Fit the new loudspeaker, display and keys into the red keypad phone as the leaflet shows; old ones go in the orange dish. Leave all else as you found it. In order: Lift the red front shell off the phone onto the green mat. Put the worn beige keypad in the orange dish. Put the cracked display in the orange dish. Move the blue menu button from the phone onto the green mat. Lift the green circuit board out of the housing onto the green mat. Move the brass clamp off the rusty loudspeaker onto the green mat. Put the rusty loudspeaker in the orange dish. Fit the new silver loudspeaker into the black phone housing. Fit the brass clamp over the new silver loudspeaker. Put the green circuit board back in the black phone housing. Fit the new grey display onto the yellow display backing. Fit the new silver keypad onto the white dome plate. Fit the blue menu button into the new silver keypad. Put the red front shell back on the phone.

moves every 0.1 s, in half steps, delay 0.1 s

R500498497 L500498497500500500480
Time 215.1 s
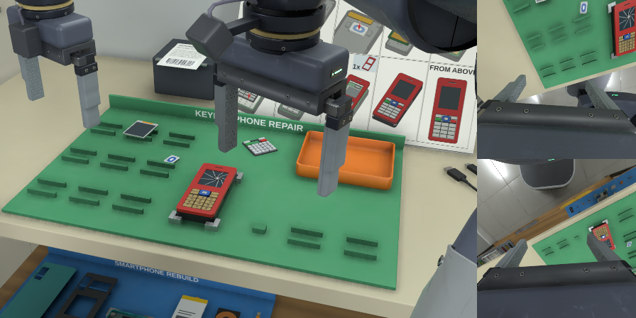C531 R511575369500600500422500563110e537517295 L444585418500600500578500437110e411513348

L518502495500496500500
L546510493500490500500
L566514492500484500500
L573512490500484500500
L576512487500484500500
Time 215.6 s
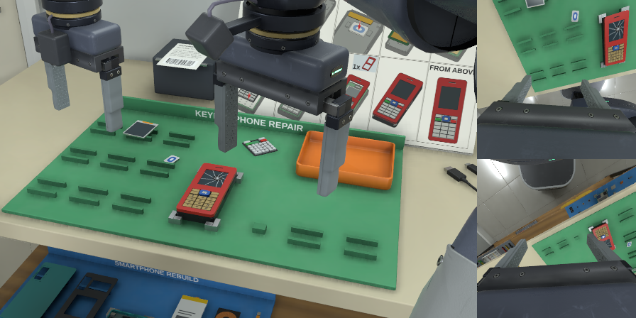C531 R511575369500600500422500563110e537517295 L454588417500600500583500444090e412514351

L577514486501484499500
L577514486501482499500
L576514487500482500500
L558508490500488500500
hold
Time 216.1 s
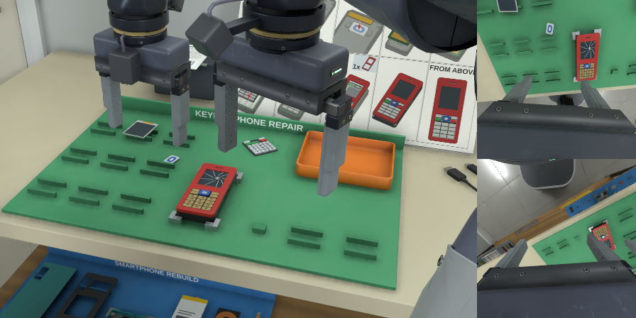C531 R511575369500600500422500563110e537517295 L474591414500600500590500457090e419515360

L503498497
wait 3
L500498497
hold
hold
L521508492500494500480
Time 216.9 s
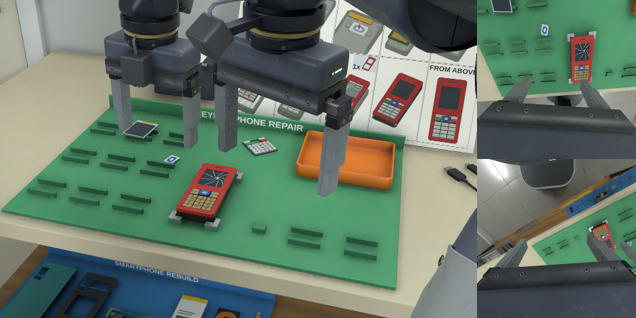C531 R511575369500600500422500563110e537517295 L476591414500600500591500458090e420515361

L543520491500486500500
L553528491500484500500
L552528493501484499500
L551528492501484499500
L548526489500486500500
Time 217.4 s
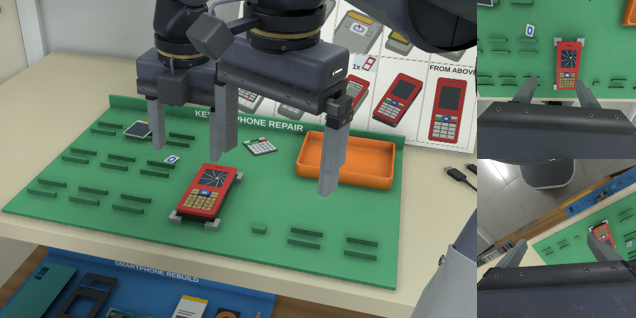C531 R511575369500600500422500563110e537517295 L487598412500600500595500469070e426517366

L531516493500492500500
hold
hold
hold
L499508499500500500492
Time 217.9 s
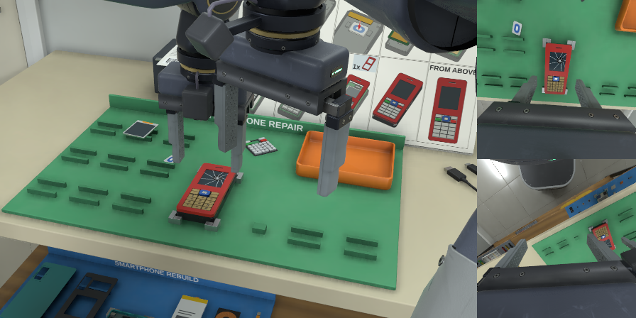C531 R511575369500600500422500563110e537517295 L492601411500600500597500474070e431518369

L499518499
L499522499
L499520501501498499500
L499522501
L499522501
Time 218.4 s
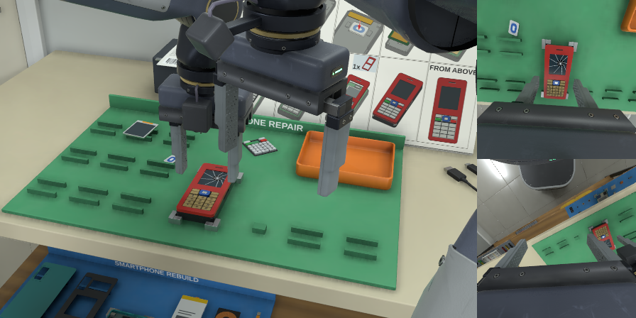C531 R511575369500600500422500563110e537517295 L492605412500600500597500475062e431518370

L499520499
L499516499
L499512499
L501510499
hold
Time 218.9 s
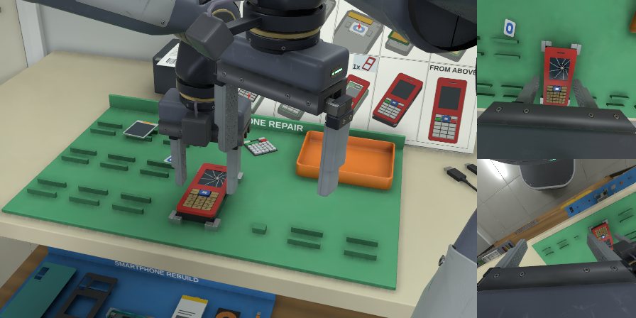C531 R511575369500600500422500563110e537517295 L492610412500600500597500475062e432519372

L500500497
hold
hold
L503502497500500500496
L504504496
hold
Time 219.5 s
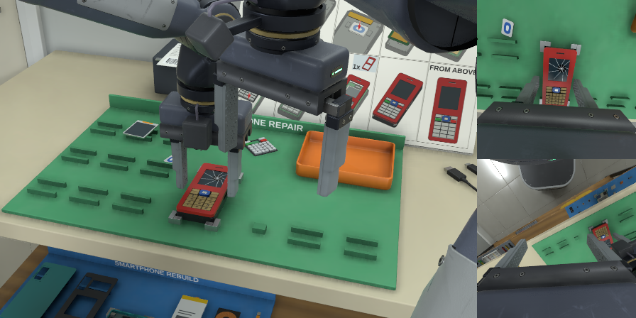C531 R511575369500600500422500563110e537517295 L492611412501600500597500475062e433519372

L500500497500502500507
hold
hold
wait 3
L500498497501498501491
hold
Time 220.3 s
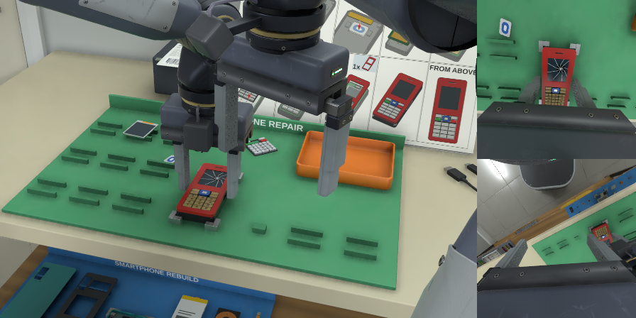C531 R511575369500600500422500563110e537517295 L492612412500600500597500474058e433519373

L500498497500500500500
hold
L501498499500500500491
hold
hold
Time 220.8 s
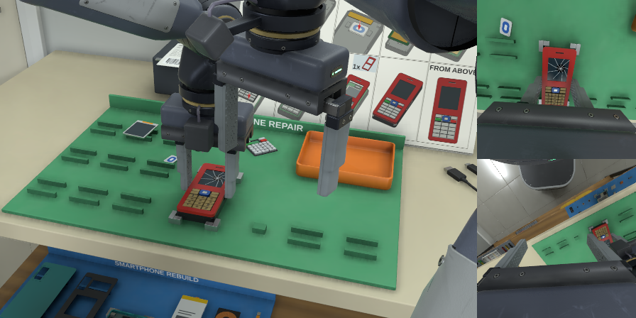C531 R511575369500600500422500563110e537517295 L492612412500600500597500475052e433519373

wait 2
L500496500
L500494500
L499492499
L499492499
L500492497
L501492499
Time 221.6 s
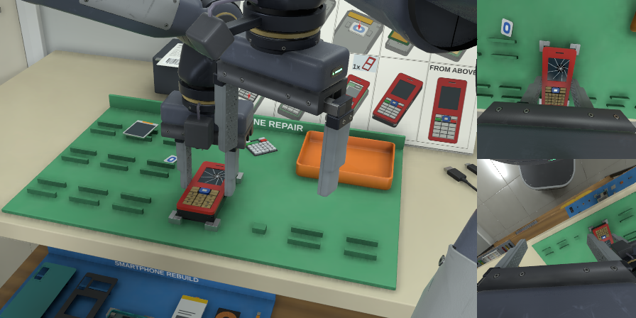C531 R511575369500600500422500563110e537517295 L492611412500600500597500475052e433519372

L501492499
L499492499
L499492499
L500494497
L500496497
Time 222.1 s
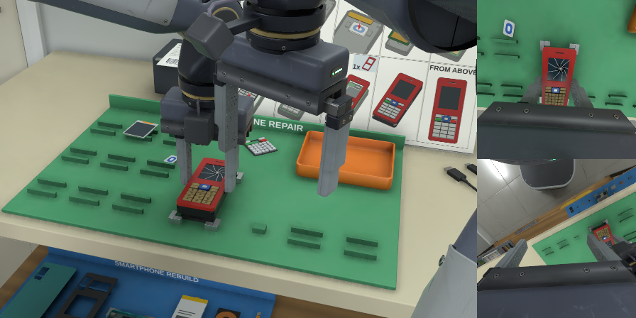C531 R511575369500600500422500563110e537517295 L492609412500600500597500475052e433519372

hold
hold
L499500499
L499504499
L497506497
L498506496
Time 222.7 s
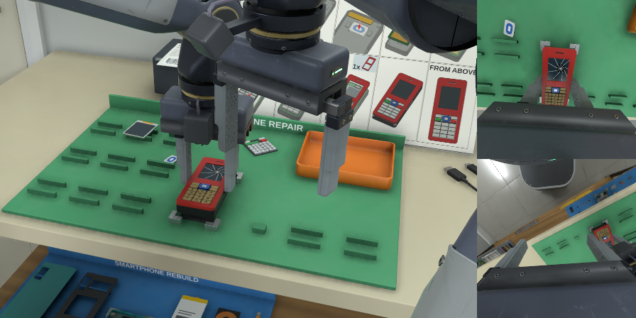C531 R511575369500600500422500563110e537517295 L492610412500600500597500475052e433519372

hold
hold
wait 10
L501500499499500499500
L504500498
L504502498
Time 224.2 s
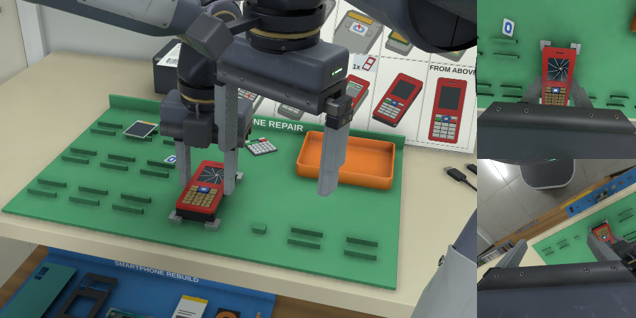C531 R511575369500600500422500563110e537517295 L492610412500600500597500475052e433519372

L504506498
L501504499
hold
hold
hold
L500502497
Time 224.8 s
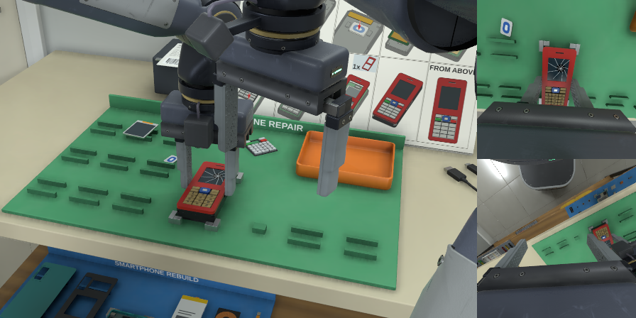C531 R511575369500600500422500563110e537517295 L492611412500600499597499475052e433519373

hold
L498500496
hold
hold
hold
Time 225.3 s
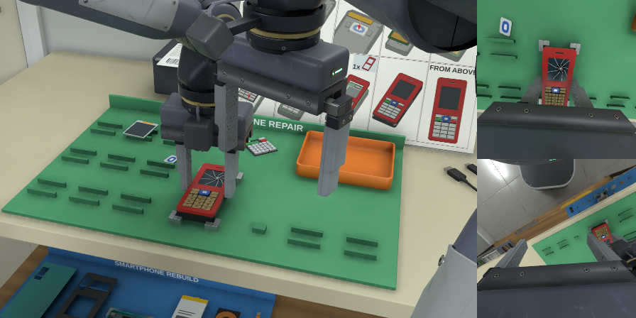C531 R511575369500600500422500563110e537517295 L492612412500600500597500475052e433519372

L499500499
L499502499
L499504499
L499504499
hold
hold
L497502497
L497498497
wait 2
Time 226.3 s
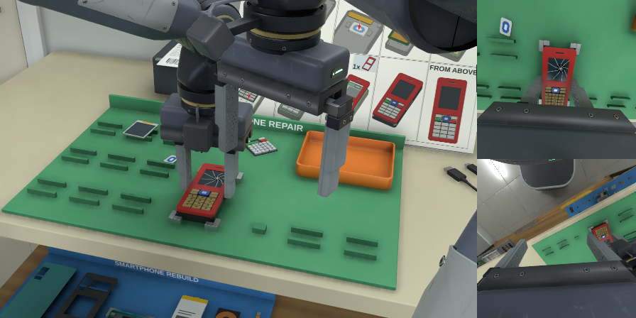C531 R511575369500600500422500563110e537517295 L492612412500600500597500474052e433519372

hold
L497500497500500500514
L497500497500500500505
hold
hold
L501498499
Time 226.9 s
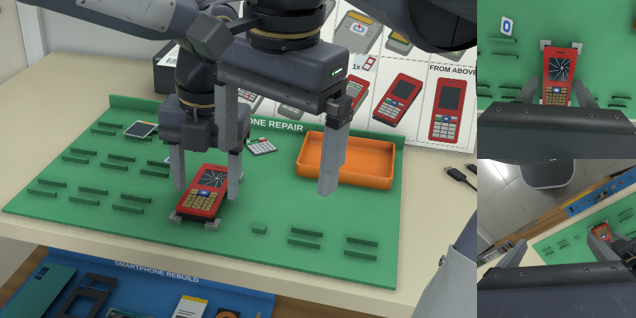C531 R511575369500600500422500563110e537517295 L492612412501600500597499475066e433519372

hold
hold
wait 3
L500496500
L500494500
hold
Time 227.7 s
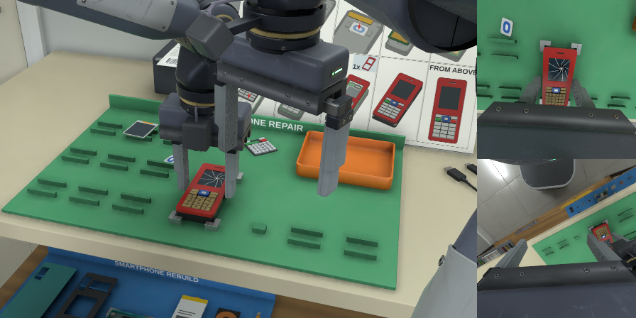C531 R511575369500600500422500563110e537517295 L492612412501600500597499475057e433519372

L500496497
hold
hold
L501498499
L503498500
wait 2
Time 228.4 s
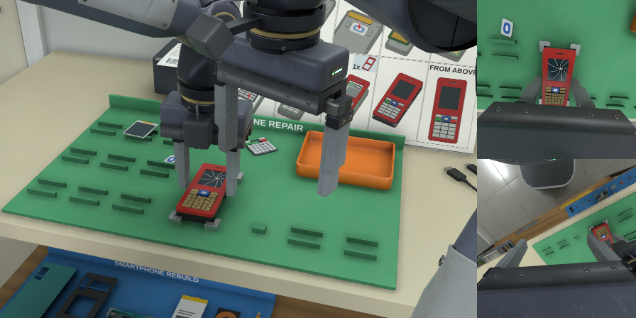C531 R511575369500600500422500563110e537517295 L492611412501600500597499475057e433519372

hold
L500498497500500500491
hold
hold
hold
hold
L500500497500500500491
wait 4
L499498499
hold
L499496499
hold
L500494497
L501494499
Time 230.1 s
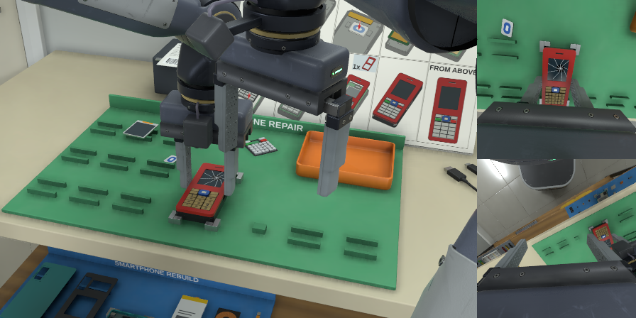C531 R511575369500600500422500563110e537517295 L492611412501600499597499475052e433519372

L503494497
hold
hold
R507502501499504504491
R517504505498506509500 L501500499
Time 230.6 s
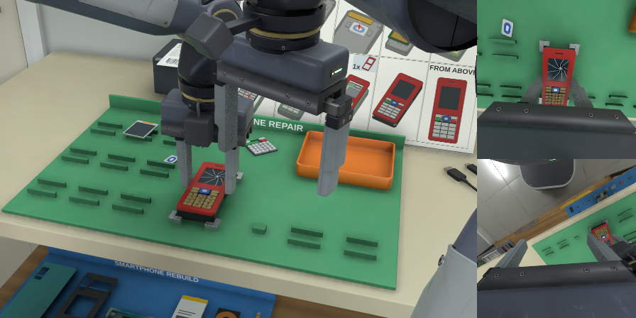C531 R511575369500600500422500563110e537517295 L492610412500600500597500475052e433519372

R523508510495508512500
R522508514494510513500 L500502497
R522510517492512515491
R524512519492514517500 L499502499
R527514524493516520491
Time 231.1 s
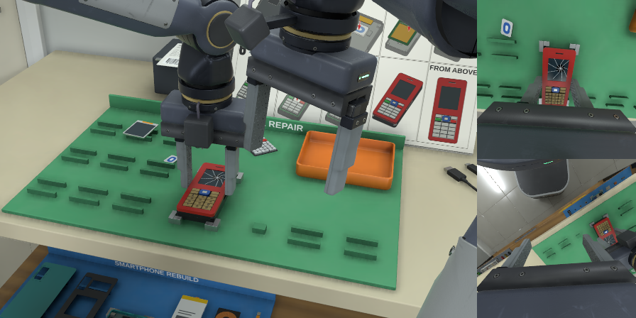C531 R516577372489599495428496569092e541520299 L492611412501600500597499475052e433519372

R526516528493518520500
R522518536490518520491
R515520540488518522500
R512524543489518525491
R509524543490520526500
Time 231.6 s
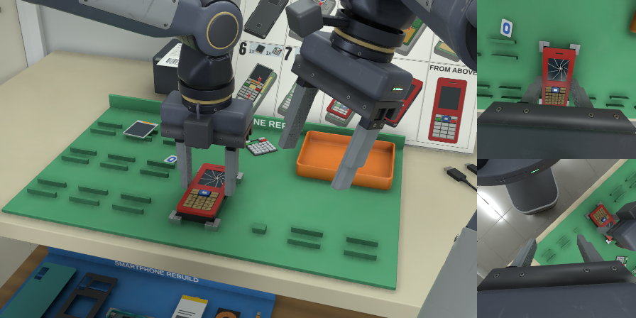C531 R522581381470595490441490580074e546527309 L492611412501600500597499475052e433519372

R504524547490522526491
R499526550489522525500
R494526548487522526491
R491526546489522528500
R487526545489522528491
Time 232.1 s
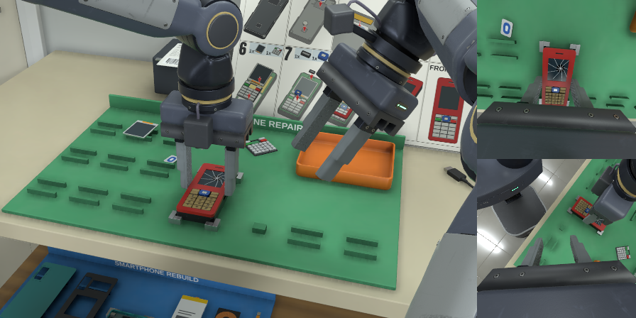C531 R523588394446583488461488591047e550541323 L492611412501600500597499475052e433519372

R483528543489522528500
R478526542490520526491
R477524541489522528500
R474520538487522526491
R474520535489522525500
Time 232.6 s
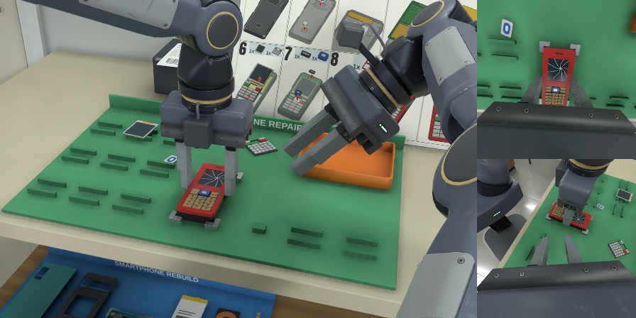C531 R519595407425566493482491598029e551556333 L492611412501600500597499474052e433519372

R469518531491520525492
R469516529491520525500
R469516523491516519495
R470516519494512513500
R470514513498506509497
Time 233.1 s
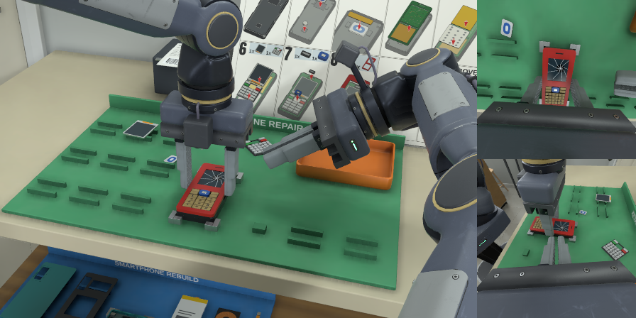C531 R511601415413549502501499600004e552565336 L492611412500600500597499475052e433519372

R472512507
R473512506
R476510506
R480506504
R483502501
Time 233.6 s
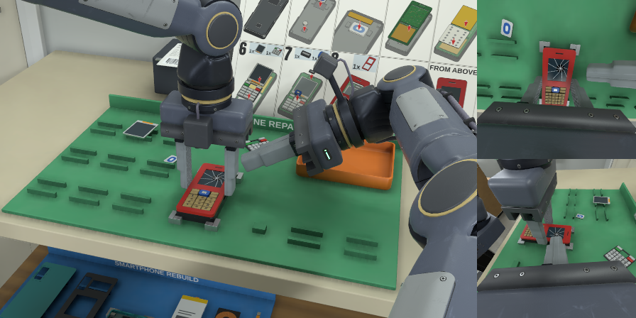C531 R504604418411545503504500600000e550568339 L492611412501600500597499474052e433519372

hold
R497498497
R500498497
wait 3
R501498496
R500496494
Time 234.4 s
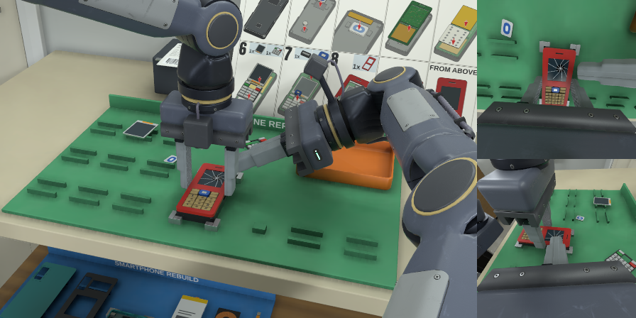C531 R502605419411545503504500600000e550568339 L492611412501600500597499475052e433519372

hold
hold
hold
R489500498
R476502497
R469502496
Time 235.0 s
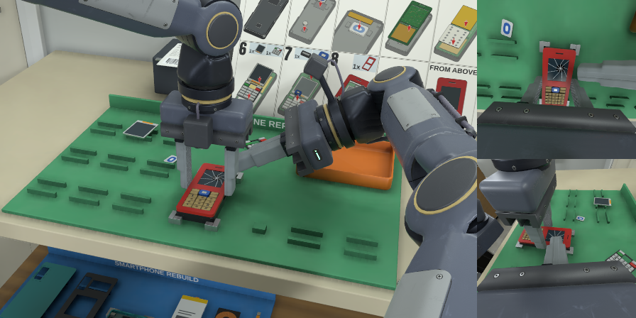C531 R501605419411545503504500600000e550567339 L492611412500600500597499475052e433519372

R470500497
R469500499
R470502500
R483504498
R494506497
